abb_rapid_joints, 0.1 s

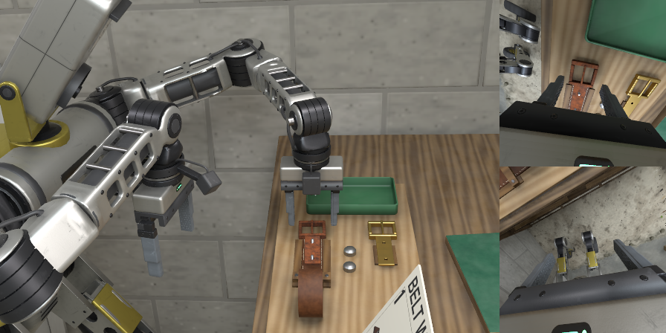R joints 112 39 -81 117 -64 102 -98, 330 -117 162, 0 0 -100, 0 -100 0, 110. L joints 106 35 -102 90 -77 87 -24, 485 157 58, 0 0 -100, 98 21 0, 68. Torso joints 255. Camera 740 -880 764, -30 82 -48, 95 31 -6
T_ROB_R: MoveAbsJ [112.2,38.6,-81.1,117.0,-63.7,101.6,-97.5], vmax, fine, tool0;
T_ROB_R: g_MoveTo 110.0;
T_ROB_L: MoveAbsJ [105.7,35.0,-101.6,89.9,-77.2,87.4,-24.4], vmax, fine, tool0;
T_ROB_L: g_MoveTo 67.6;
Set_torso [255.2];

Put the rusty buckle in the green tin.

T_ROB_L: MoveAbsJ [104.9,34.9,-102.0,90.1,-77.8,86.5,-23.7], vmax, fine, tool0;
